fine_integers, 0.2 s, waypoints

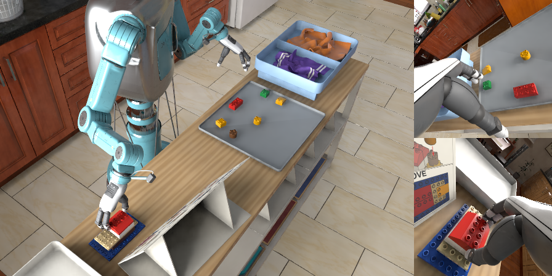R 160 -696 846, 2 -3 -100, -42 -91 2, 58, tips 16 11 124, 21 84 125, 5 84 125. L 404 67 949, 0 0 -100, -100 0 0, 96, tips 15 12 123, 21 -106 124, 4 -106 125. Base. Camera 554 -1336 1915, -12 70 -71, 98 20 3
15985,-69649,84591,30465,-6707,344,5774,1566,1113,12381,2144,8380,12493,462,8395,12489,40422,6669,94903,22209,-22202,17,9600,1516,1197,12310,2121,-10565,12424,411,-10619,12530,0,0,0

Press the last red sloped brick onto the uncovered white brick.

16006,-69739,84470,30608,-6963,39,6426,1526,707,12383,2143,8750,12534,460,8742,12497,40451,6492,95021,22224,-22211,3,9600,1516,1197,12310,2121,-10565,12424,411,-10619,12530,-2,2,-4
